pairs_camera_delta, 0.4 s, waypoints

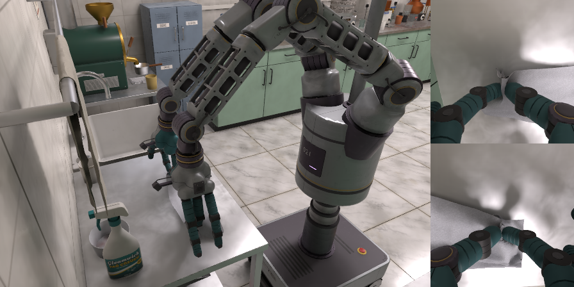R -194 110 1335, -7 77 64, -54 -57 62, 0, tips 0 -16 232, 37 124 232, 0 11 235, -37 124 232. L -73 257 1052, 2 87 49, -40 -44 80, 0, tips 0 18 232, 37 -136 228, 0 -10 235, -37 -125 232. Camera 1695, 0 -86 -52

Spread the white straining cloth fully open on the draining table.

R: position x=+5 y=+20 z=+4 rotation rx=-5.9 ry=+1.5 rz=-2.7 thumb thumb_x=+0 thumb_y=+11 thumb_z=-5 index index_x=+0 index_y=+0 index_z=+0 middle middle_x=+0 middle_y=-17 middle_z=-7 | L: position x=+0 y=+0 z=+0 rotation rx=+0.0 ry=+0.1 rz=+0.0 thumb thumb_x=+0 thumb_y=-12 thumb_z=-4 index index_x=+0 index_y=-6 index_z=-4 middle middle_x=+0 middle_y=+16 middle_z=-7 ring ring_x=+0 ring_y=+0 ring_z=+0
